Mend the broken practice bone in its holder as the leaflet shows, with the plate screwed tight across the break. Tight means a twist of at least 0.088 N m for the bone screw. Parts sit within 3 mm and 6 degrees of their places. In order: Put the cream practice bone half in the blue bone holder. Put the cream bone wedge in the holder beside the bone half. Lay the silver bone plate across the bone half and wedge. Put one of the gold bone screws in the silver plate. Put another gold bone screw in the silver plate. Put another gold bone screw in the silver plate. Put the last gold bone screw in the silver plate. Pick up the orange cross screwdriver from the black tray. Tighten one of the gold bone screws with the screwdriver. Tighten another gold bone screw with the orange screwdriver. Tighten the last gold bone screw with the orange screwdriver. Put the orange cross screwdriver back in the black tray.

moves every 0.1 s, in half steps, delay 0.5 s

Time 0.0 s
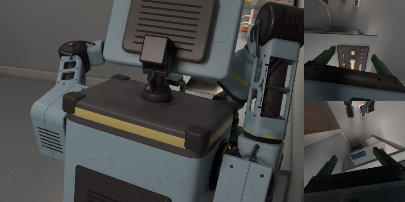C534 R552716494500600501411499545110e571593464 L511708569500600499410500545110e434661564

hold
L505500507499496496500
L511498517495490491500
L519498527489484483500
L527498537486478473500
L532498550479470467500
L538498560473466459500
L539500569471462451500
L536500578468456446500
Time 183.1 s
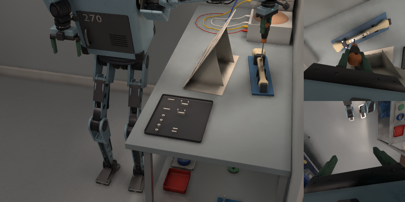C534 R401716680501600499596499471110e377592706 L632708711500600500414500449031e570639666

L500496500500564500500
L500492500500516500500
L500492500502456500500
L498496500502410500500
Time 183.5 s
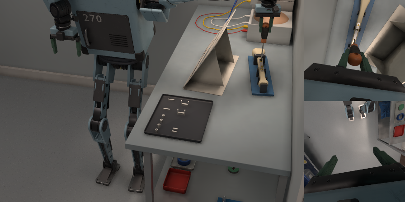C534 R401716680501600499596499471110e377592706 L632708711500600500405500530031e570635668

L498498500500394500500
L500500498498390498500
L500500498500388498500
L498500498500390500500
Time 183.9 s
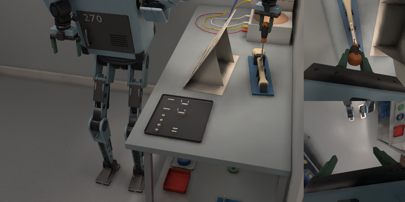C534 R401716681501600499596499471110e377592706 L632707711500600500409500541031e570635668

L498500498500390500500
L500500498500388498500
L500500498500390498500
L500500498500390500500
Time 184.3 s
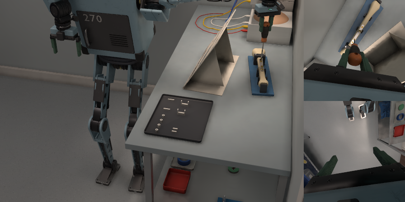C534 R401716681501600499596499471110e377592706 L632707711500600500408500460031e570638666

L500500500500388500500
L500500498500388500500
L500498498500388498500
L502498498500388498500
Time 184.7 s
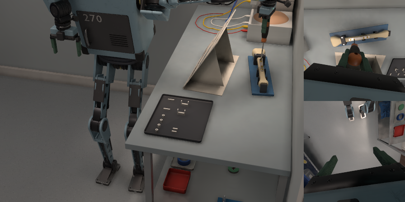C534 R401716680501600499596499471110e377592706 L632707711500600500470500405031e570641665

L502500498500388500500
L502500500500388500500
L502500502500390500500
L502500502500388500500
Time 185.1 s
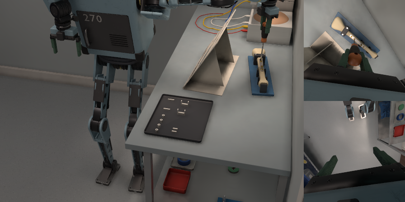C534 R401716680501600499596499471110e377592706 L632707710500600500552500415031e570644664

L502500500500388498500
L502500500500388498500
L500500500500388500500
L500500502500396500500
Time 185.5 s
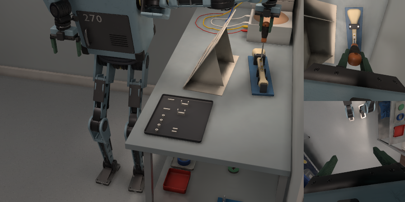C534 R401716680501600499596499471110e377592706 L632707710500600500599500483031e571646663

L500502502500436500500
L500504500500478500500
L500506500
L500506500
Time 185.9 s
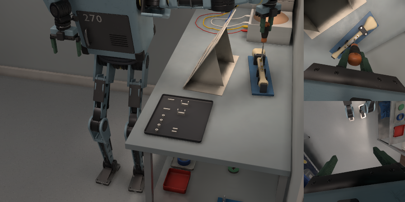C534 R401716680501600499596499471110e377592706 L633707710500600500577500564031e571648663

hold
hold
L500504500498548500500
L500504500498594500500
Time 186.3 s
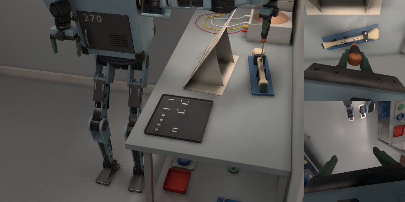C534 R401716680501600499596499471110e377592706 L633708710500600500556500583031e571649663

L500504498500610502500
L500504498500612502500
L498504498500612500500
L498504498498614500500
L498504500500616502500
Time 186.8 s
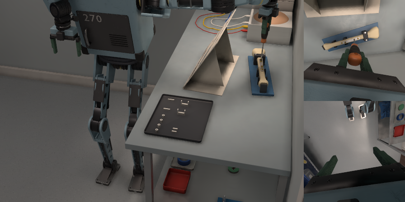C534 R401716680501600499596499471110e377592706 L633708711500600500574500567031e571649663

L498504500500614502500
L498504500498612502500
L498504500498614502500
L498504502500614502500
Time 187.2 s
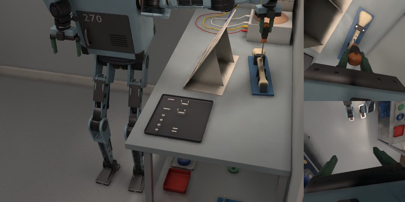C534 R401716680501600499596499471110e377592706 L632708710501600500599500489031e571647663

L498504502500614502500
L498504502500614502500
L498504502500612502500
L498504502500612502500
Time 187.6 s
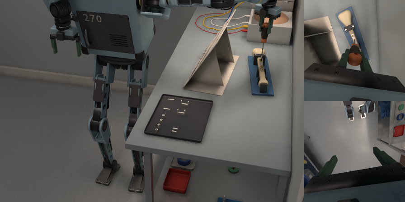C534 R401716680501600499596499471110e377592706 L632708710500600500556500417031e571644664

L501504504500612502500
L501504504500614502500
L500504502500614502500
L500504502500614502500
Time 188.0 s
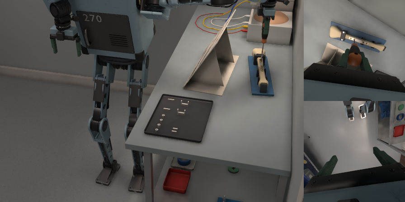C534 R401716680501600499596499471110e377592706 L632708711500600500474500404031e570642665

L502504502500612502500
L502504502500614502500
L502502502500606502500
L500498502500566500500
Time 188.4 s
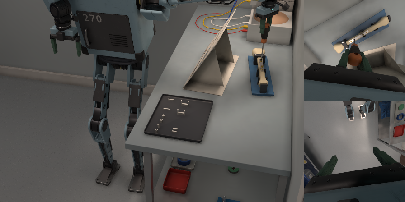C534 R401716680501600499596499471110e377592706 L632708711500600500410500457031e570639666

L500492502500514500500
L498490500502456500500
L498496500502410500500
L498500498500392498500
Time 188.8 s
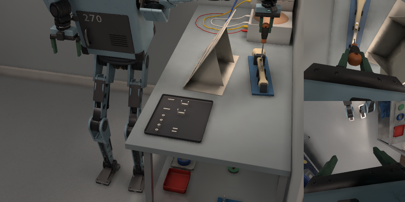C534 R401716680501600499596499471110e377592706 L633708711500600500408500539031e571635668

L500500498500390498500
L500500500500390500500
L498500500500390500500
L498500498500388498500
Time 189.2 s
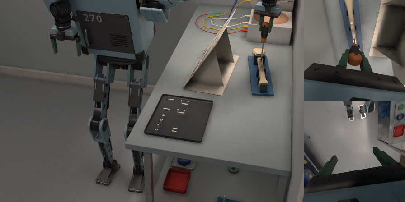C534 R401716681501600499596499471110e377592706 L632707711500600500406500533031e570636668

L500500498500388498500
L500500498500390500500
L500500498500388500500
L500498498500388498500
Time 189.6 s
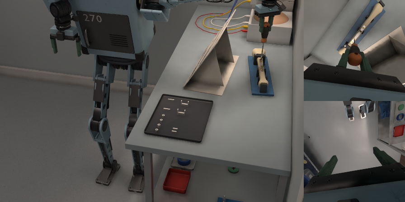C534 R401716680501600499596499471110e377592706 L632707711500600500413500451031e570639666

L500498498500390498500
L502500498500388500500
L502500500500388500500
L502500498500390498500
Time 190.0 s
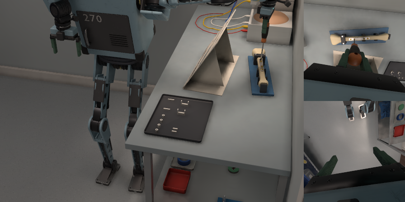C534 R401716680501600499596499471110e377592706 L632707711500600500480500402031e571642665

L500500500500390498500
L500500500500388500500
L502500500500388500500
L502500500500388500500
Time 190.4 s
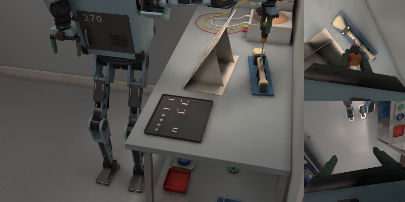C534 R401716680501600499596499471110e377592706 L632707710500600500561500421031e571645664

L502500502500390500500
L502500502500388498500
L500500502500396498500
L500502500500436500500
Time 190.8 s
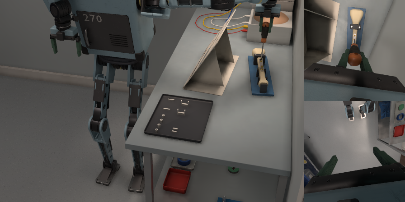C534 R401716680501600499596499471110e377592706 L632707710500600500600500494031e571647663

L500504500
L500506500
L500506500
L500504500
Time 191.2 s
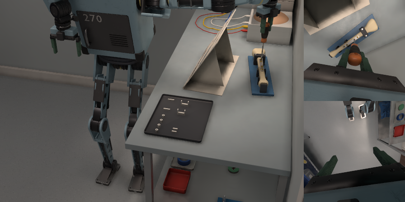C534 R401716680501600499596499471110e377592706 L633708711500600500570500571031e571649663

hold
hold
L500504500500546500500
L500504500500594500500
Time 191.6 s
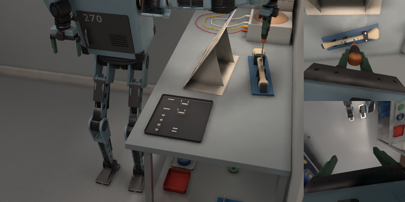C534 R401716680501600499596499471110e377592706 L633708711500600500556500583031e571649663

L500504498500610500500
L500504498500612502500
L498504498500614502500
L498504500498614502500
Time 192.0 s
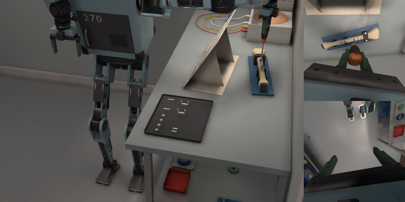C534 R401716680501600499596499471110e377592706 L633708711500600500567500574031e571649663

L498504500498612502500
L498504500500614502500
L498504500500614500500
L498504502500614502500
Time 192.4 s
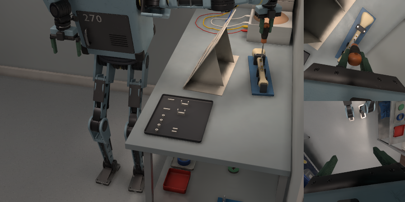C534 R401716680501600499596499471110e377592706 L633708710500600500600500498031e571647663

L498504502500614502500
L498504502500612502500
L498504502500614502500
L498504502500614502500
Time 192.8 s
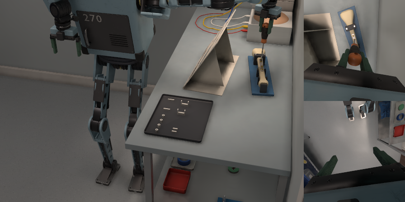C534 R401716680501600499596499471110e377592706 L632709710500600500565500424031e571645664

L498504502500614502500
L501504504500612502500
L501504504500614502500
L500504502500614502500
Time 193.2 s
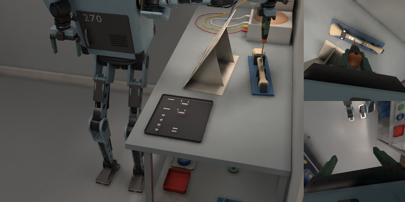C534 R401716680501600499596499471110e377592706 L632709711500600500484500401031e571643665

L500504502502612502500
L502504502500614502500
L503504504500614502500
L502502502500606500500
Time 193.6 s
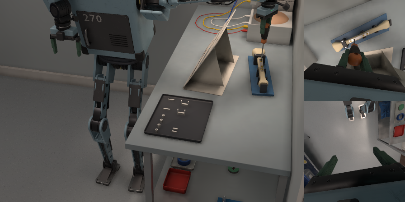C534 R401716680501600499596499471110e377592706 L632709711500600500415500448031e571640666

L500498502502564500500
L500492500502514500500
L500490502502460500500
L500494500500418500500
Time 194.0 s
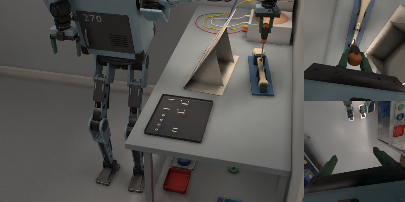C534 R401716680501600499596499471110e377592706 L632709711500600500405500530031e571636668

L498500500500402500500
L498500500500400500500
L498500498500398498500
L498500498500398498500
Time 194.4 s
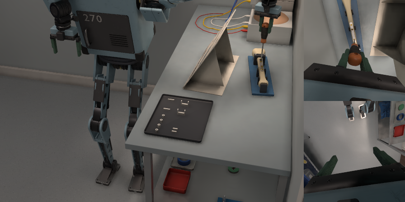C534 R401716680501600499596499471110e377592706 L633708711500600500410500543031e570635668

L498500498500398500500
L500500498500398500500
L500500498500398498500
L500500498500400498500
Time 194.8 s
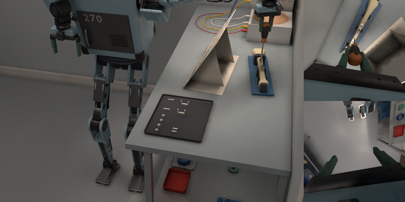C534 R401716680501600499596499471110e377592706 L632708711500600500405500468031e570639666

L500500498500398500500
L500500498500398500500
L502500498500398500500
L502500498500398500500
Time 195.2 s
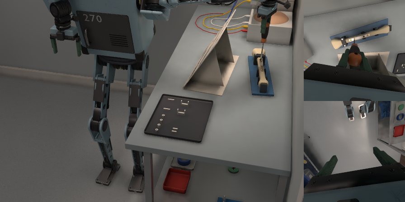C534 R401716680501600499596499471110e377592706 L632708711500600500456500410031e570641665

L500498500500398498500
L500500500500406498500
L500502500500442500500
L500504500500480500500
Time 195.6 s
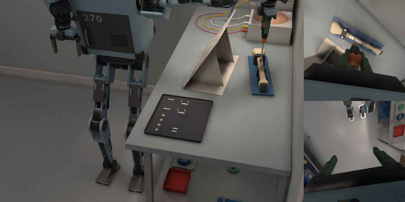C534 R401716680501600499596499471110e377592706 L632708710500600500532500405031e571644664

L500506500
L500506500
L500504500
L500504500
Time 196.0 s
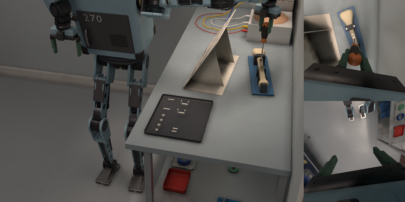C534 R401716680501600499596499471110e377592706 L632708710500600500582500443031e571646664

hold
hold
L500504500500546502500
L500504500500592502500
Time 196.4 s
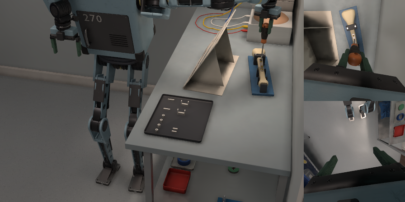C534 R401716680501600499596499471110e377592706 L632709710501600500583499444031e571646663

L498504502500608502500
L498504502500610502500
L498504502500608502500
L500504502500610502500
L501504504500610502500
L501504504500612502500
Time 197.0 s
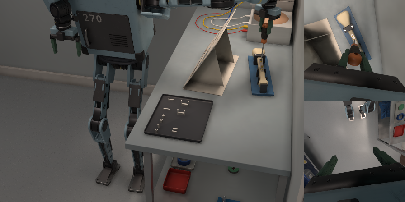C534 R401716680501600499596499471110e377592706 L632709710500600500551500414031e571644664

L500504502500610502500
L500504502500610502500
L500504502500610502500
L500504502500604500500
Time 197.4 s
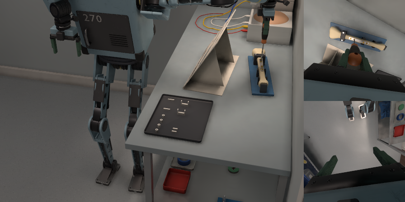C534 R401716680501600499596499471110e377592706 L632709711500600500471500404031e571642665

L500504502500566500500
hold
L502504502500506502500
hold
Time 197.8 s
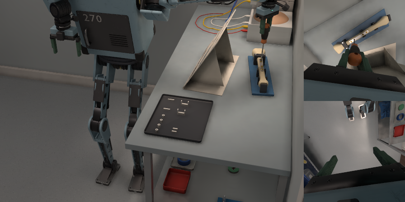C534 R401716680501600499596499471110e377592706 L632709711500600500410500456031e571639666

L500504500502504500500
hold
L500504502
hold
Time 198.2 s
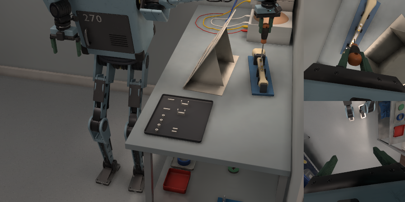C534 R401716680501600499596499471110e377592706 L632709711500600499400500493031e571638667

L500494502
L500486502500496500500
L500478500500474500500
L498478498500448500500
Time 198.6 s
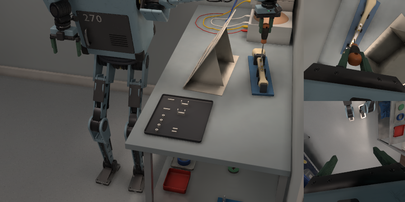C534 R401716680501600499596499471110e377592706 L632709711500600500400500494031e571638667

L500484498500420500500
L501484496500402500500
L501482494500394500500
L498482490500392500500
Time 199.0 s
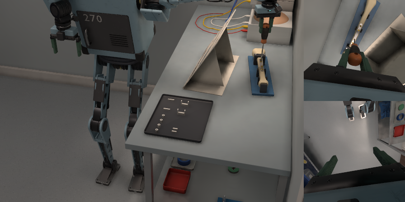C534 R401716680500600499596499471110e377592706 L633707711500600500400500490031e570638667

L498482488500392500500
L499484484500394498500
L499488482502394500500
L498490480500392500500
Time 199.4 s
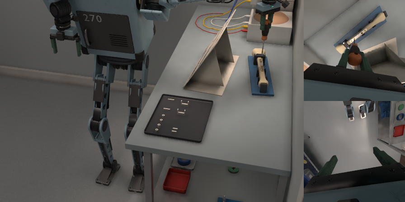C534 R401716680501600499596499471110e377592706 L632703711500600500426499432031e570639665

L498492480500392498500
L496494480500392500500
L496496480500392500500
L499498482500392500500
